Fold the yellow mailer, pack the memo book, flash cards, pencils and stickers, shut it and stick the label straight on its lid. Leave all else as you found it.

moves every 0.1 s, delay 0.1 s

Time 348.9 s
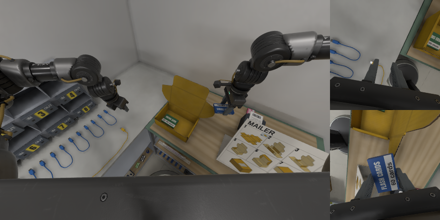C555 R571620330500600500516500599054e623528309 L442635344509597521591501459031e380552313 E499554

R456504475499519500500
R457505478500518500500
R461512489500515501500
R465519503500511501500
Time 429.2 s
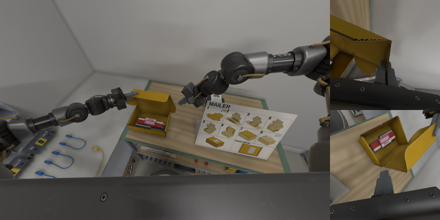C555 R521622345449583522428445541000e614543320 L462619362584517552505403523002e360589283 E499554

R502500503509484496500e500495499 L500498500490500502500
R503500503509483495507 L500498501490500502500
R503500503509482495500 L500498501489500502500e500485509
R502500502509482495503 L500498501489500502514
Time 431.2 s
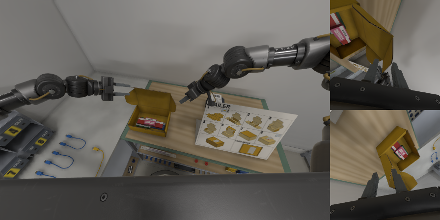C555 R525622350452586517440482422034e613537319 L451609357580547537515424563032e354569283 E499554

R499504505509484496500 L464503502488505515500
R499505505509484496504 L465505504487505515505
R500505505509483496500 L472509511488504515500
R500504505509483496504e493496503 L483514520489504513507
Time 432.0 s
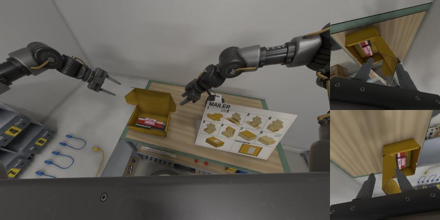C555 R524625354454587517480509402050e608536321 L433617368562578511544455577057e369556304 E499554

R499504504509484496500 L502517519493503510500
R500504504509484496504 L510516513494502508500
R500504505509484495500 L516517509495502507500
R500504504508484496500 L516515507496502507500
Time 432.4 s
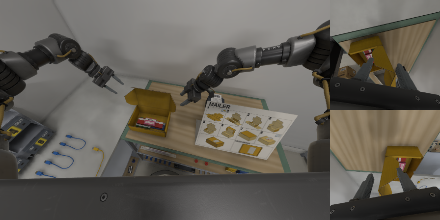C555 R524627356455588517503521402058e606536323 L434624374552585500552468579057e384554315 E499554

R499503503506490497500 L511510505
hold
hold
R500499499500500500500
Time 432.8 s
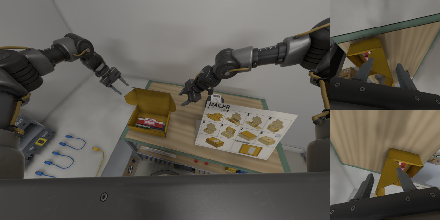C555 R523628357456588518515527405058e604536323 L437627376548588497555473579057e389554318 E499554

hold
hold
hold
hold
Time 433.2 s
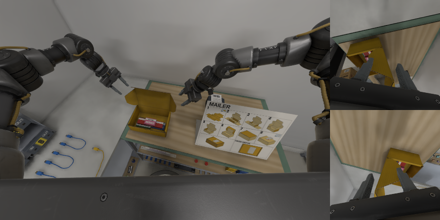C555 R524628357456588518516527405058e605536323 L437627376548588498555473579057e389554318 E499554

L500501500
hold
hold
hold
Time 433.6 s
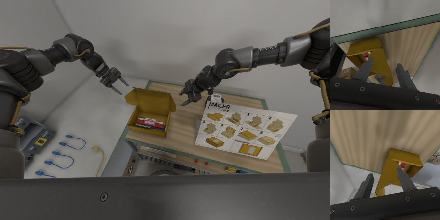C555 R524628357456588518516527405058e605536323 L437628376548588498555473579057e389554319 E499554

R488506502 L513505495
R477510505 L523510490
R475509505 L525509489
R481503504500500501500 L517504494
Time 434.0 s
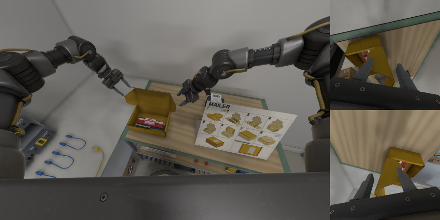C555 R518630358456588518516527405058e599538326 L443630374547588498555473579057e389557318 E499554

R486500502 L514499497e502498502
R488499502e488498504 L514499497
R489499502 L514499497
R488500502 L512500497
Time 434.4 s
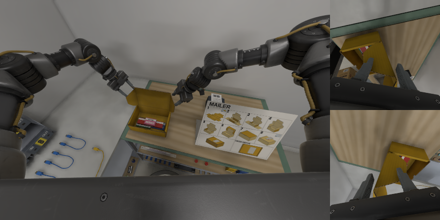C555 R513631359456588518515527405058e596539327 L448630373547588498555473579057e390556319 E499554

R486501502 L511501497
R486500503 L512500497
R487499503 L513500497
R489499502 L513500497
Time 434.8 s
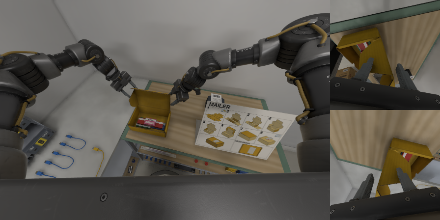C555 R508631360456588518516527405058e590539329 L453631371547588498555473579058e391557319 E499554

R492499502 L509500498
hold
hold
hold
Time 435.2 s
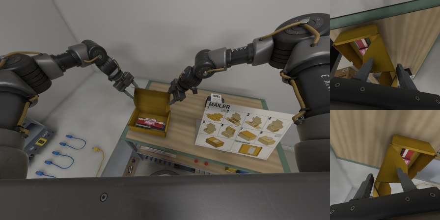C555 R505631361456588518516527405058e588539330 L456631371547588498555473579058e392558320 E499554

R499501495 L499502495
R498503490 L497504491
R497505487 L496506487
R496506488 L496506487
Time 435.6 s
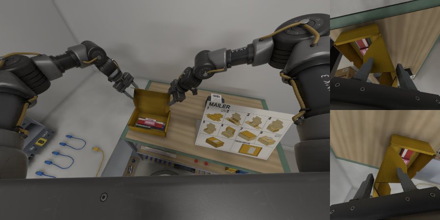C555 R505631359456588518516527405058e588539330 L455632369547588497555473579058e390558319 E499554

R496506488 L497506488
R497507489 L497507488
R498507489 L498508489
R498508490 L498508488
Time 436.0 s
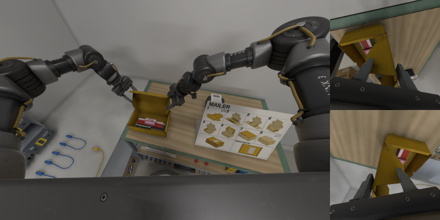C555 R503634354456588518516527405058e588542330 L454634364547588498555473579058e385561316 E499554

R498508490 L498508489
R498509490 L498509489
R498509491 L498509491499500500500
R498509492 L498509492
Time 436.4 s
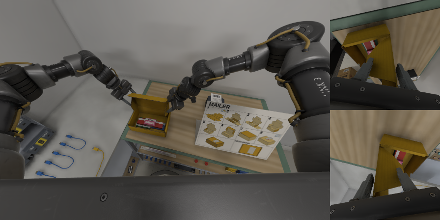C555 R503637350456588518515527405058e587544331 L453637360548588498554472579058e383563314 E499554

R498510492 L499510492
R498510492 L499510492
R498511493 L499510493
R498510494 L499509494
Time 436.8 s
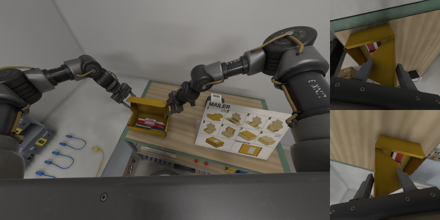C555 R502641347456588518515527405058e586547331 L452641357548588497554473579058e381566313 E499554

R499508496 L500506496
R499504498
hold
hold
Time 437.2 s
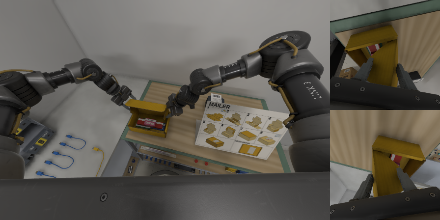C555 R502643346456588518515527405058e586549331 L452643356548588497555473579058e381567312 E499554

R499501498 L499503498
R499503496 L497506496
R499506495e495501501 L497508495
R499507495500500499500 L497509494500500501500
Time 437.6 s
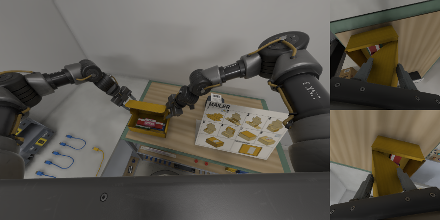C555 R502644345456588518515527405058e585549331 L451644355548588497554473579058e380568311 E499554

R499507496 L499508495
R499507496 L499508495
R499507496 L499508495
R500507497 L499509495
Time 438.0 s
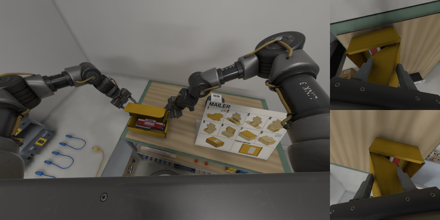C555 R501647343456588518516527405058e584550332 L451647354547588498555473579058e379569310 E499554

R500507497 L499509496
R499507498 L499509496
R498507498 L499509496
R498507498 L499509496
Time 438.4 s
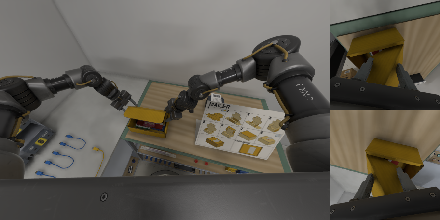C555 R501649342456588518516527405058e583552332 L451649352547588498554473579058e378571310 E499554

R499506497 L499508496
R500506497 L499508496
R500506498 L499508497
R500505499 L499507497
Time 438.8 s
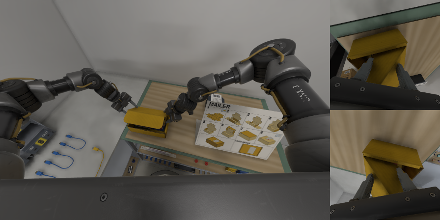C555 R501652341457588518516527405058e583554332 L450652351547588498554473579058e378572309 E499554

R499503499 L500505498
L500503499
hold
hold
hold
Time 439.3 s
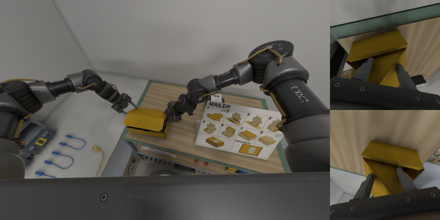C555 R501653341457588518516527405058e583555332 L450653351547588497555473579058e378573309 E499554

R501500500500496500500 L495494500
R502500500500493501500 L490488500
R503501500500492500500 L487482502
R502501499499492500500 L489483500499500500504
L491481496495496502500e496484500
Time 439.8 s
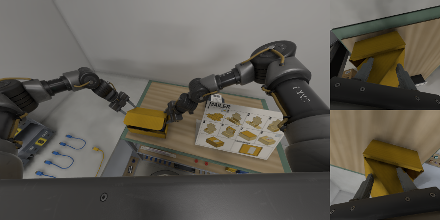C555 R502652341455588515523528407058e585555332 L447649351547588497555473579057e375569308 E499554

R501501500 L494480491491493503507
L497479488488491505500
L498479488487490505503
L499478487486490505500
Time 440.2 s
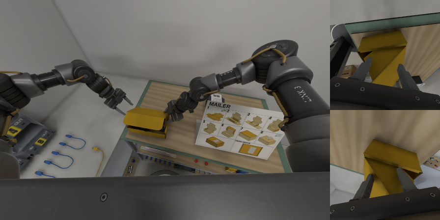C555 R502652341454588513526527407058e585554332 L444641348543590491548486587068e376563309 E499554

L500479487486490505503
L509483486486490505500e512484509
L520487486487490505503e516484513
L528489485487490504500e521482516
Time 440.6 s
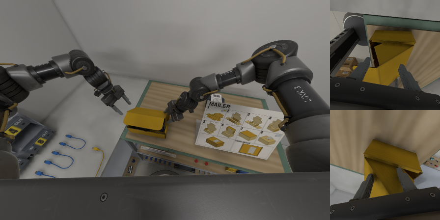C555 R502653341454588513526527407058e585555332 L446634343540590480535505593074e380559312 E499554

L530490486486490505500
L530487488487490505500
L530492488487491504500e524494515
L528496491492494502500e519492511
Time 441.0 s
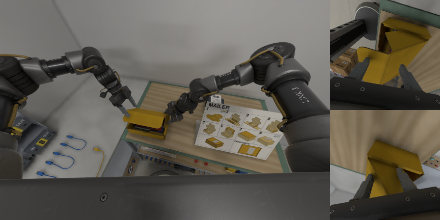C555 R502654342454588513526528407058e585556332 L458631337537588470521523595073e388556318 E499554

L526503494496498501505
L525507495
L525508495500500500500
L525509494
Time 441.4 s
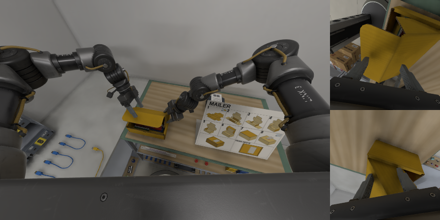C555 R502652341454588513526527407058e586554331 L468630335537587466518529594078e395554322 E499554

L524508494
L516505497
L508502499500500499497
hold
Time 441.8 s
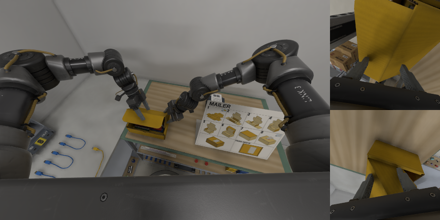C555 R502652341454588513526527407058e585554331 L476632333537587466518529594079e399556323 E499554

hold
hold
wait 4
L499500499
hold
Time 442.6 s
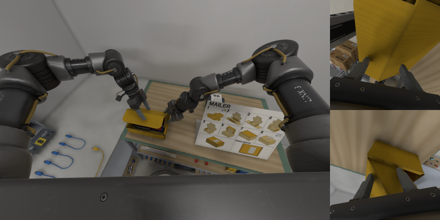C555 R502652341454588513526527407058e585554331 L476632333538586466518529594076e399557323 E499554

hold
hold
L498503497498502501495
L497506495497504502500
L497510492502504501500
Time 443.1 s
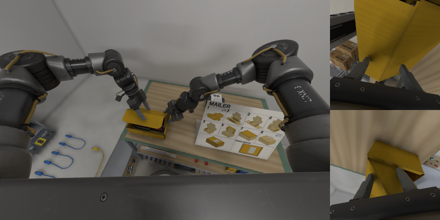C555 R502652341454588513526527407058e585554332 L475633333536586464519531593071e400557324 E499554

L497511491509502499500
L497513490513501497500
L498513491513500496500e480507491
L499509494509500498500
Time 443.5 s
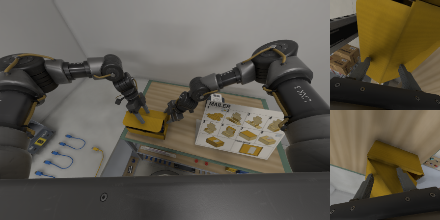C555 R502652341454588513526527407058e585554332 L474637330537589474522519596071e394560321 E499554

L500504498504500499500
hold
hold
L500500500
